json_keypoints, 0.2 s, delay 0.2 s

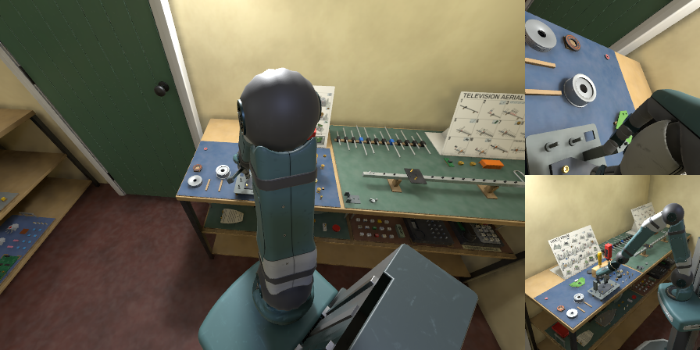R 454 -212 111, -4 -20 -98, 97 -24 1, 8, tips 15 31 125, 15 64 126, 7 43 75. Base. Head -43 49. Camera -3 120 735, 49 -45 -75, -68 -73 0
{"arm": {"points": [458.7, -187.7, 228.2, 440.8, -208.9, 110.6, 468.0, -215.5, 111.0], "thumb": [14.8, 30.6, 124.6], "index": [15.5, 63.8, 125.8], "middle": [6.5, 43.3, 74.9]}, "base": [0.0, 0.0, 0.000], "head": [-0.748, 0.847]}

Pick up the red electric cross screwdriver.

{"arm": {"points": [458.6, -187.7, 228.1, 398.0, -198.5, 109.8, 510.7, -225.8, 111.5], "thumb": [14.7, -12.4, 123.1], "index": [21.4, 106.0, 124.3], "middle": [4.0, 100.6, 125.9]}, "base": [0.2, 0.0, 0.000]}
